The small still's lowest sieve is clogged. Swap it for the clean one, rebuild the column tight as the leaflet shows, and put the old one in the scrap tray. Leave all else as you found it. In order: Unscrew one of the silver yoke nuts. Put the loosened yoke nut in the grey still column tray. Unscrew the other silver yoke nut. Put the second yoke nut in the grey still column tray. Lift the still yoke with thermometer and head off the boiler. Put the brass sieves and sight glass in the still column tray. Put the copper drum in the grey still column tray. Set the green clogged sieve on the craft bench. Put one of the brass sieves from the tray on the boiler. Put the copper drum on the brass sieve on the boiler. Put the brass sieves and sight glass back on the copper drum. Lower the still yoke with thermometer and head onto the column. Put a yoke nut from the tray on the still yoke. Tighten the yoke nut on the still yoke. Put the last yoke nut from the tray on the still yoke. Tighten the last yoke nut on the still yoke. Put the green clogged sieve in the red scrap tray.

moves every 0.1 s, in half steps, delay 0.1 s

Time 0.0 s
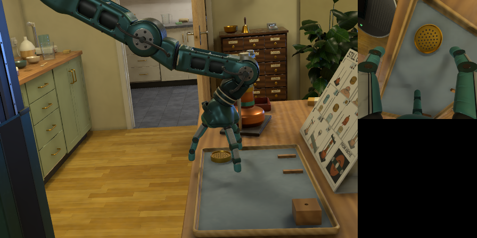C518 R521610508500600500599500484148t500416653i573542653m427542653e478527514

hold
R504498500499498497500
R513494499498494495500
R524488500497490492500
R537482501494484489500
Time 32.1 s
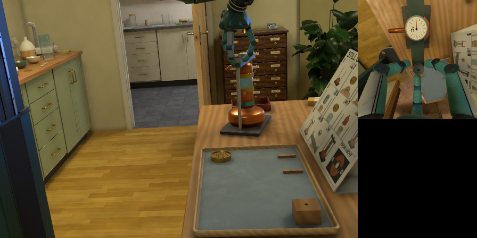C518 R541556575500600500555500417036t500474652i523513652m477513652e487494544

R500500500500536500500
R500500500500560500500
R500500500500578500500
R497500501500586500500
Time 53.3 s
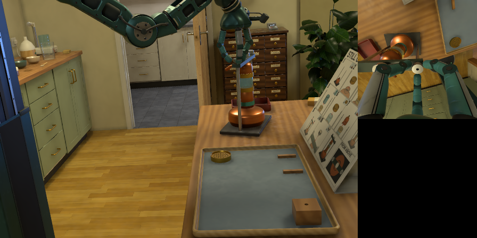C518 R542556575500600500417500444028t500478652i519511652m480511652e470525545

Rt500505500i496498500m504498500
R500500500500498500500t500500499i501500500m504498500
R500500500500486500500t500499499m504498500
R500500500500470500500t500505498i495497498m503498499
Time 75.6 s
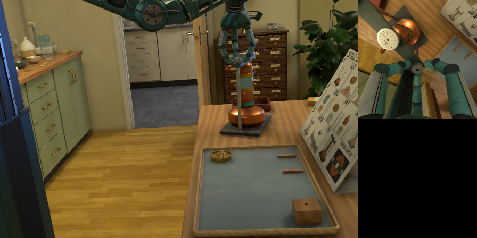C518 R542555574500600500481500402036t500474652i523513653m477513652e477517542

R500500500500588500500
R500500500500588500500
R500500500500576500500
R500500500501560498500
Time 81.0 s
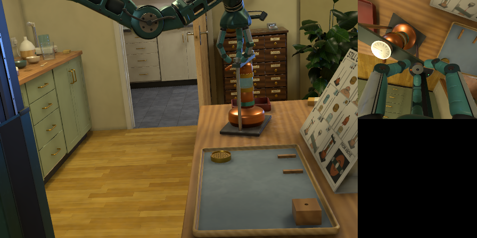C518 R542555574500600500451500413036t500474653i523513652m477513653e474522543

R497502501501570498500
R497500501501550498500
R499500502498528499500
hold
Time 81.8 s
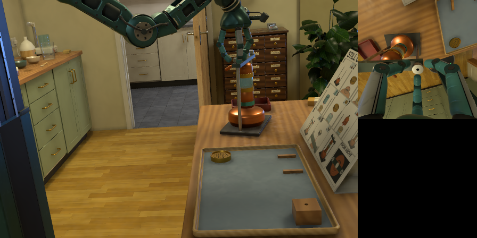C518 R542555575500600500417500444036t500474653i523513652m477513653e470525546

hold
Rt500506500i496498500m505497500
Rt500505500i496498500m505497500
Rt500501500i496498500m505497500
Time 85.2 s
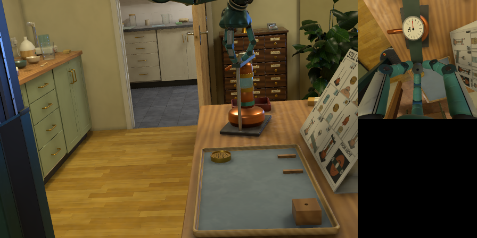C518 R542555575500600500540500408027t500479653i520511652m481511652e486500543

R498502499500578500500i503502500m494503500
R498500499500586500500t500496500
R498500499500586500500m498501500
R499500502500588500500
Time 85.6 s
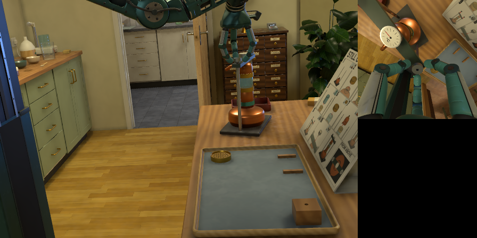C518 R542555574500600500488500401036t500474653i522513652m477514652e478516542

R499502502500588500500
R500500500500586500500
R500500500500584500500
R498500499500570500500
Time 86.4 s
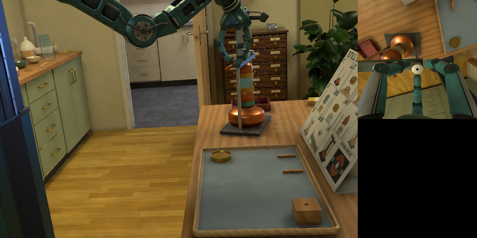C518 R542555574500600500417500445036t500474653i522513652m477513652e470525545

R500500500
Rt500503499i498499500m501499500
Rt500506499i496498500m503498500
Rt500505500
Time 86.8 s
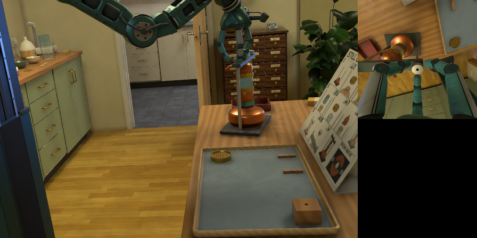C518 R542555574500600500417500444031t500478652i520512652m478512652e470525545

Rt500504500i496498500m503498500
Rt500504500i496498500m503498500
Rt500504500i496498500m503498500
R500500500500498500500t500499500i499500500m503498500
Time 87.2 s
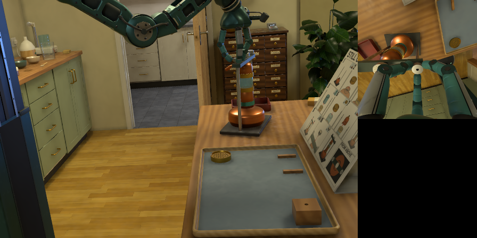C518 R542555574500600500417500444024t500481653i518510653m481511652e470525545

R498500499500486500500t500499500m503498501
R498500499500470500500m503498501
R500500500500450500500m504498500
R500498500500436500500t500502499i498499499m502499499
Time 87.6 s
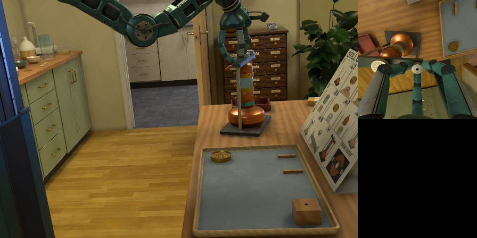C518 R541555574500600500430500429024t500479653i518510653m484509653e472524544

R502498501500430500500t500507497i491495496m507496496
R502498501502428501500t500511495i485491492m513492492
R500498500502426501500t500513494i482490490m517490490
R500496500502426501500t500512495i483490491
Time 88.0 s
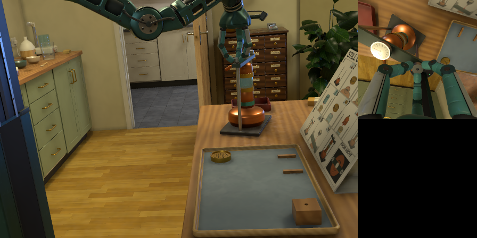C518 R542555574500600500475500403020t500481652i517510652m485509652e476518542

R499496502500428500500m516491491
R499496502500428500500
R501496503500428500500
R501496503500430500500
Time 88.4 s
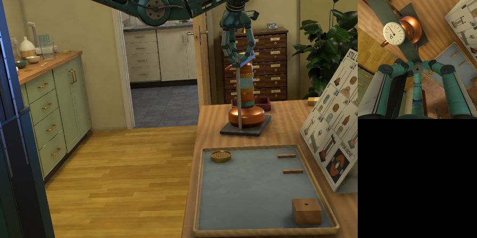C518 R542555574500600500526500403020t500482652i516510652m485508652e483507542

R501496503500442500500
R501496503500456500500
R501496503500476500500
hold
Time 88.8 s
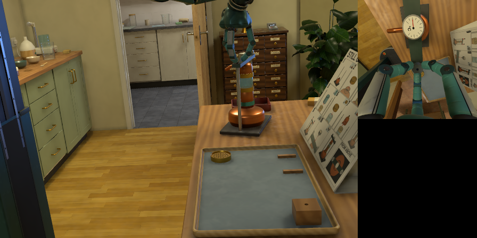C518 R542555574499600500556500417020t500482652i516509652m485509652e488493544

hold
hold
R498498504t500506498i491495496m508495496
R499500502t500500499i499500500m501500500
Rt500499500i501500500m499500500
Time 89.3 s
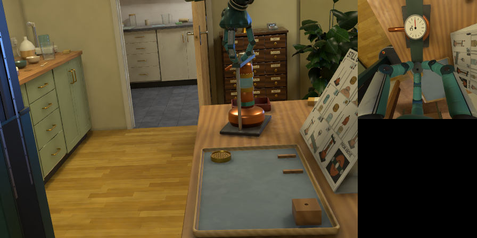C518 R542555574500600500556500417020t500482652i517510652m485509652e488493544

R501500503500504500500t500498500i501501500m499501500
R501502503500518500500t500498500i501501499m499501499
R500502500500536500500t500497500i502501499m498501499
R498502499500560500500t500495500i504502500m495503499
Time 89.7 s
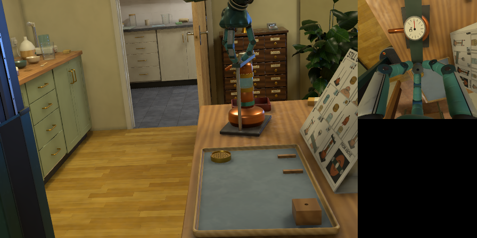C518 R542555575500600500545500411026t500479652i519511652m482511652e486499543

R498500499500578500500i504502500m494503499
R498502499500586500500m496502500
R500500500500588500500t500498500
R499500502500588500500
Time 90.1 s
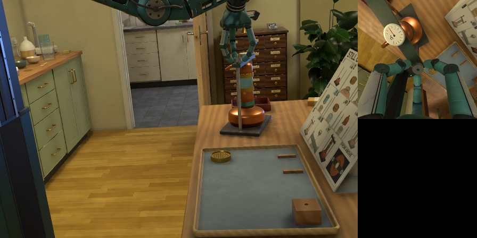C518 R542555574500600500496500400035t500475652i522513652m477513652e478516542

R499502502498586499500
R498502499498586499500
R498500499500584500500
R500498500501570498500
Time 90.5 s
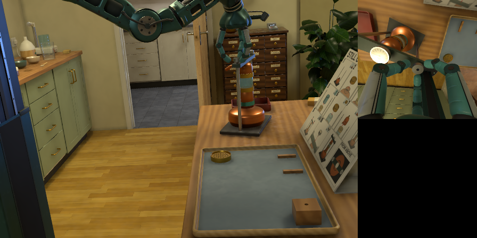C518 R542555574500600500438500421036t500473652i522513652m477513652e472524544

R500500500500552500500
R500500500500528500500
hold
R500500500
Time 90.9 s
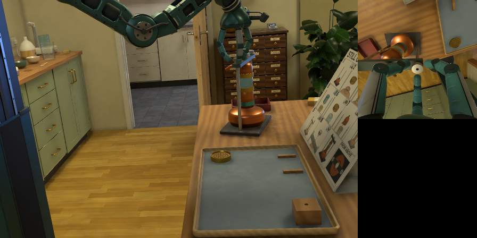C518 R542555575500600501417500445036t500473652i522513652m477513652e470525545

hold
Rt500502500i498499500m502499500
Rt500504500i496498500m503498500
Rm504498500
Rt500504500i496498500m504498500
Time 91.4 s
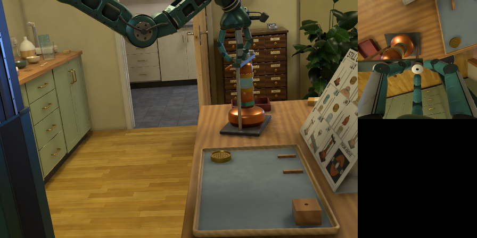C518 R542555575500600500417500444030t500477652i520511652m479512652e470525545

Rt500504500i496498500m504498500
Rt500504500i496498500m504498500
Rt500504500i501500500m504498500
Rt500499500m504498500
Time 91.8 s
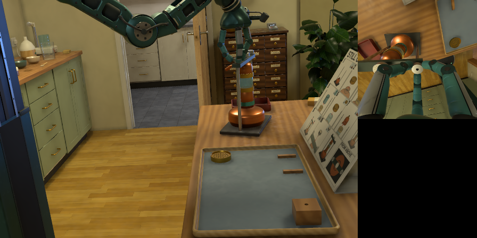C518 R542555574500600500417500444023t500480652i518510653m483510652e470525545

R500500500500498500500t500501500i499499500m501500500
R500500500500486500500t500505498i492495497m506497497
R501500498500470500500t500510496i487492494m510494494
R501500498500450500500m511494494
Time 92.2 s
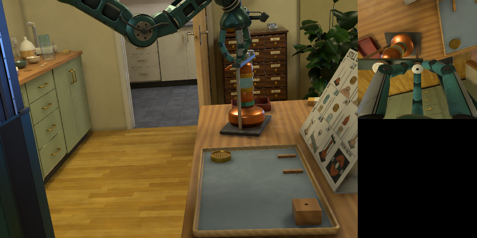C518 R542555575500600500423500436021t500481652i517510652m485509652e471525545

R500498500500436500500
R500498500500428500500t500509496i488493494m511494494
R500498500500428500500t500510495i487492493m512493493
R500496500500428500500
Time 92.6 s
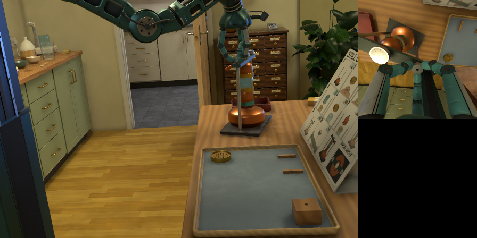C518 R542555574500600500462500407020t500481652i517510652m485509652e475520542

R500496500502428501500t500511495i485492492m513492493
R500496500502428501500
R500496500500428500500t500512495i484491491m514492492
R500496500500426500500
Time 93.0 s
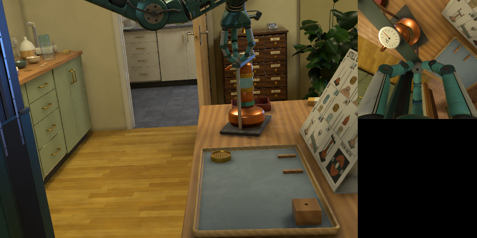C518 R542555574500600500513500401020t500482652i516509652m485509652e481511542

R502496501500428500500
R501496503500442500500i484491491
R499496502500458500500
R499496502500478500500
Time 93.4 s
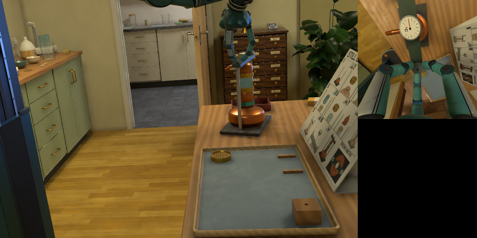C518 R542555574500600500553500415020t500482652i516509652m485509652e487496544

R499496502501492498500
hold
R499496502500500500500
hold
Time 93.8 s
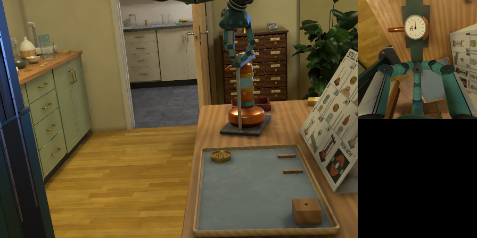C518 R542555574500600500556500417020t500482652i516509652m485509652e487494544

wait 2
R499498502t500509496i487494494m511493494
R499500502t500503499i496498498m504498498
Rt500499500i501500500m499500500
R499500502500502500500t500499500i501501500
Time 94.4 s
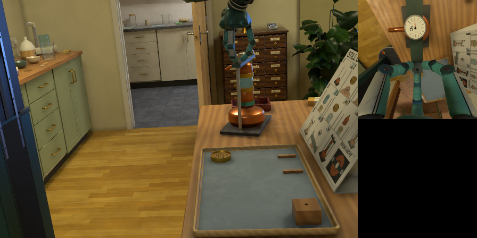C518 R542555574500600500556500417021t500481652i517510652m484509652e488493544

R502502501500518500500t500498500i501501500m499501500
R500502500500536500500t500497500i502501500m499501500
R500502500500560500500t500495500i504502500m496502500
R498502499500578500500t500495500i504502500m495503500
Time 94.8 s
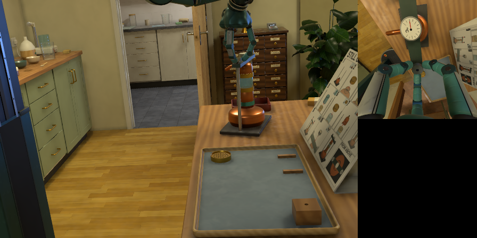C518 R542555575500600500540500409027t500478652i519511652m482511652e484504543

R498502499500586500500m495503500
R498500499500586500500i502501500m498501500
R499500502500586500500t500499500
R499500502500588500500
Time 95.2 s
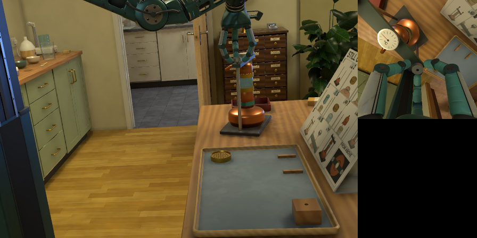C518 R542555574500600500481500402035t500474652i522513652m477513652e477518542

R500500500500588500500
R498500499500584500500
R497500501500568500500
R500500500498550499500
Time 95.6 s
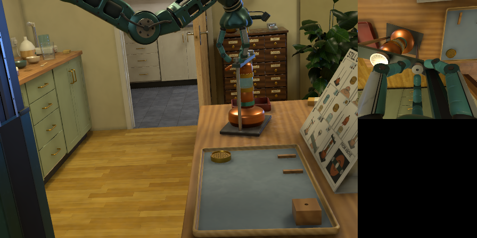C518 R542555574500600500428500431036t500474652i523513652m477513652e471524544

R502500501499528497500
R500500500
hold
hold
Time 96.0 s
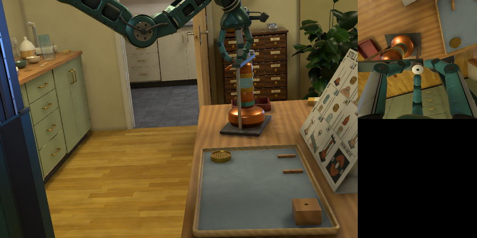C518 R542555575501600500417501444036t500474652i523513652m477513652e470525545

Rt500502500i498499500m502499500
Rt500505500i496498500m504498500
hold
Rt500505500i496498500m504498500
Rt500505500i496498500m504498500
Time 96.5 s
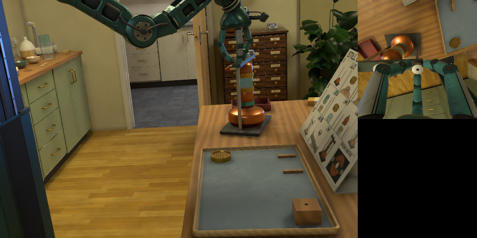C518 R542555575501600500417501444028t500478652i520511652m481511652e470525545

Ri496498500m504498500
Rt500499500i496497500m504498500
Rt500501499i498499499m501499499
Rt500507497i492496496m507496496
Rt500512495i487492492m513493493
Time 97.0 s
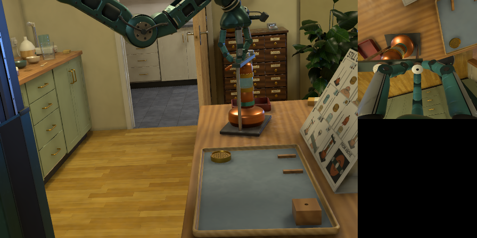C518 R542555574501600500417501444021t500481652i517510652m484509652e470525545

R500500500500498500500t500514494i483490491m516491491
R498500499500486500500
R498498499500470500500i484491491
R498498499499450502500
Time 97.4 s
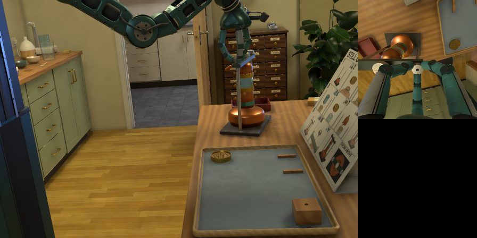C518 R542555575501600500423501436020t500482652i516509652m485509652e471525545

R500498500499436502500
R500498500502428501500
R498496499502428501500
R498496499500428500500
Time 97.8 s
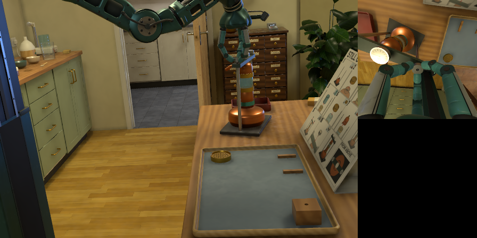C518 R542555574500600500462500407020t500482652i516509652m485509652e475520542

R500496500500428500500
R498496499502428501500
R498496499502426501500
R500496500500426500500
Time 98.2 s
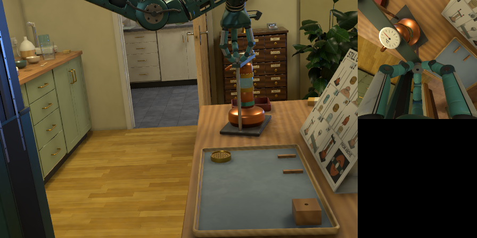C518 R542555574500600500513500401020t500482652i516509652m485509652e481511542

R500496500500430500500
R499494502500444500500
R499494502500458500500
R499494502500476500500
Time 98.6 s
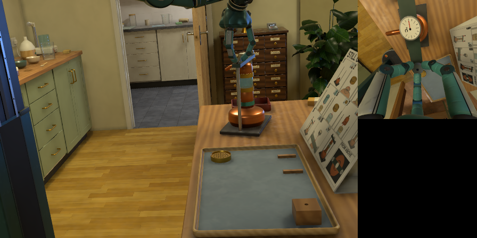C518 R542555574500600500552500415020t500482652i516509652m484509652e487496544

hold
hold
hold
R499498502t500506497i492495496m508495496
Rt500499500i499500500m501500500
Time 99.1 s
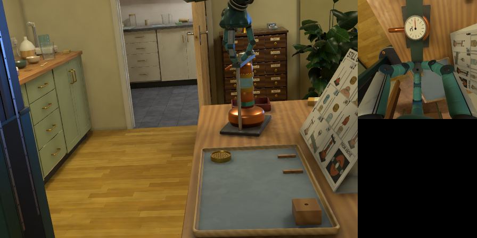C518 R542555574500600500556500417020t500482652i516509652m484509652e488493544

R499498502i501500500m499500500
R499500502500502500500t500499500i501501500m499501500
R499502502500518500500t500498499i502501499m499501499
R498502499500536500500t500497500i502501500m499501499
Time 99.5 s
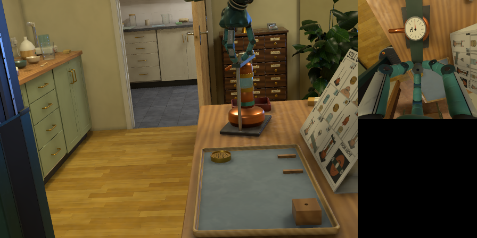C518 R542555575500600500552500414025t500480652i518510652m481511653e487495544

R498502499500560500500t500494500i505503500m496502499
R499502497500578500500m495503500
R498502499500586500500m497502500
R500500500500586500500t500498500
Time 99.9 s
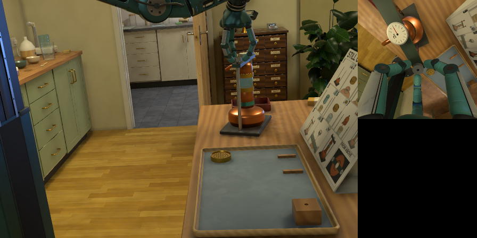C518 R542555575500600500504500400035t500475652i522513652m477513652e480513542

R500500500500588500500
R500502500500588500500
R497502501500588500500
R497500501500584500500
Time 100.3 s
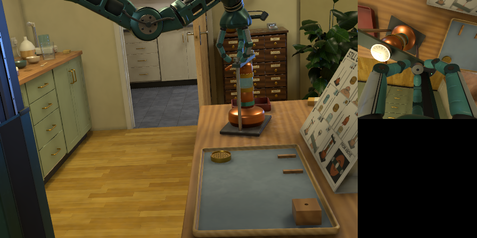C518 R542555575500600500438500422036t500474652i523513652m477513652e473522543

R497500501500570500500
R500500500498550499500
R500500500498526499500
hold
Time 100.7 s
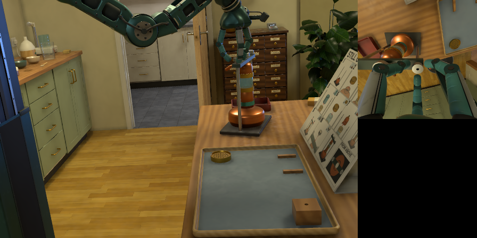C518 R542555575500600500417500444036t500474652i523513652m477513652e470525545

R501500498500502500500
hold
hold
Rt500502500i498499500m501499500
Rt500504500i496498500m503498500
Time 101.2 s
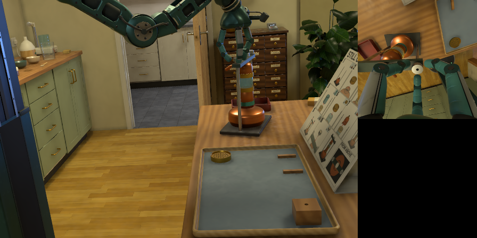C518 R542555574500600500417500445036t500474652i523513652m477513652e470525545

hold
Rt500504500i496498500m503498500
Rt500504501i496497500m503498501
Ri496498500m503498501
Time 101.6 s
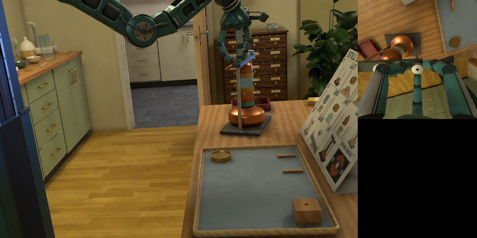C518 R542555575500600500417500445026t500479652i518511653m481511652e470525545

Rt500504500i496497500m504498500
Rt500500499i500500499m505497500
R499500502500496500500i500500499m505497499
R499500502500484500500t500505498i494497497m504497497
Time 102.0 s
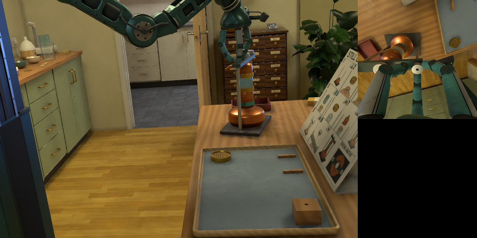C518 R542555575500600500417500444023t500480652i518510653m484509653e470525545

R500500500500470500500t500510497i487493495m509495495
R501500498500452500500t500511496i485491493m510494494
R501500498500436500500
R500498500500428500500
